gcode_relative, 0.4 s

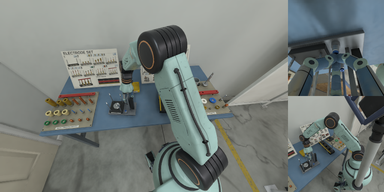R 446 138 923, -26 21 -94, -91 -37 17, 0, tips 0 -5 146, 5 4 146, -6 4 147. Base. Head -24 54. Camera 39 180 1520, 53 -24 -81, -41 -91 0

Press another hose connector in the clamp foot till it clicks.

G91 G1 X0.5 Y-0.3 Z3.2 A0.0 B0.0 C0.0 S9.8
M100 (thumb) 0.0 -4.2 2.1
M100 (index) 4.3 3.1 2.9
M100 (middle) -4.3 2.2 2.2
